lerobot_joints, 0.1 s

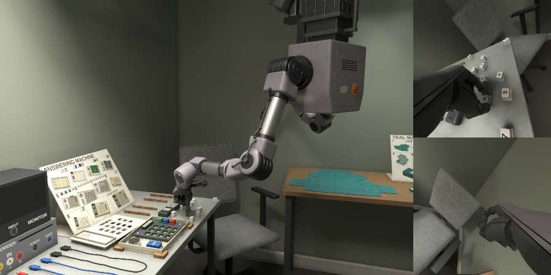R joints 34 28 98 28 -94 4, 592 -425 369, 0 0 -100, 100 0 0, 0, tips 33 78 94, 26 110 121, 5 40 64, -11 37 59, -27 36 54. L joints -4 25 89 47 -54 -39, 430 373 25, 0 0 -100, -86 51 0, 6, tips 15 -31 125, 22 -62 126, 5 -43 74, -11 -40 66, -27 -37 59. Torso joints 730. Base. Camera -631 1177 543, 75 -65 -14, -66 -75 -1
{"right_j1.pos": 33.9, "right_j2.pos": 28.1, "right_j3.pos": 98.5, "right_j4.pos": 28.2, "right_j5.pos": -94.3, "right_j6.pos": 4.1, "right_grip.pos": 0, "right_thumb_x.pos": 32.7, "right_thumb_y.pos": 77.8, "right_thumb_z.pos": 94.3, "right_index_x.pos": 26.4, "right_index_y.pos": 110.0, "right_index_z.pos": 121.2, "right_middle_x.pos": 5.0, "right_middle_y.pos": 40.0, "right_middle_z.pos": 63.8, "right_ring_x.pos": -11.2, "right_ring_y.pos": 37.3, "right_ring_z.pos": 59.1, "right_little_x.pos": -26.8, "right_little_y.pos": 36.1, "right_little_z.pos": 54.1, "left_j1.pos": -4.5, "left_j2.pos": 24.8, "left_j3.pos": 89.4, "left_j4.pos": 47.2, "left_j5.pos": -54.5, "left_j6.pos": -39.1, "left_grip.pos": 7, "left_thumb_x.pos": 14.7, "left_thumb_y.pos": -31.4, "left_thumb_z.pos": 125.0, "left_index_x.pos": 21.8, "left_index_y.pos": -62.4, "left_index_z.pos": 125.9, "left_middle_x.pos": 5.0, "left_middle_y.pos": -43.5, "left_middle_z.pos": 74.2, "left_ring_x.pos": -11.3, "left_ring_y.pos": -40.1, "left_ring_z.pos": 65.9, "left_little_x.pos": -27.0, "left_little_y.pos": -37.5, "left_little_z.pos": 59.4, "t1.pos": 729.6, "forward.pos": 0.0, "left.pos": 0.0, "turn_left.pos": 0.0}

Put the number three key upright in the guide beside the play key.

{"right_j1.pos": 33.9, "right_j2.pos": 28.1, "right_j3.pos": 98.5, "right_j4.pos": 28.2, "right_j5.pos": -94.3, "right_j6.pos": 4.1, "right_grip.pos": 0, "right_thumb_x.pos": 32.6, "right_thumb_y.pos": 77.8, "right_thumb_z.pos": 94.3, "right_index_x.pos": 26.7, "right_index_y.pos": 110.0, "right_index_z.pos": 121.2, "right_middle_x.pos": 5.0, "right_middle_y.pos": 40.0, "right_middle_z.pos": 63.7, "right_ring_x.pos": -11.0, "right_ring_y.pos": 37.4, "right_ring_z.pos": 59.0, "right_little_x.pos": -26.6, "right_little_y.pos": 36.2, "right_little_z.pos": 54.0, "left_j1.pos": -4.5, "left_j2.pos": 24.8, "left_j3.pos": 89.4, "left_j4.pos": 47.2, "left_j5.pos": -54.5, "left_j6.pos": -39.1, "left_grip.pos": 0, "left_thumb_x.pos": 15.7, "left_thumb_y.pos": -35.5, "left_thumb_z.pos": 123.0, "left_index_x.pos": 21.8, "left_index_y.pos": -58.4, "left_index_z.pos": 123.9, "left_middle_x.pos": 5.0, "left_middle_y.pos": -43.5, "left_middle_z.pos": 73.2, "left_ring_x.pos": -11.4, "left_ring_y.pos": -40.1, "left_ring_z.pos": 65.7, "left_little_x.pos": -27.2, "left_little_y.pos": -37.2, "left_little_z.pos": 59.6, "t1.pos": 729.6, "forward.pos": 0.0, "left.pos": -0.1, "turn_left.pos": 0.0}
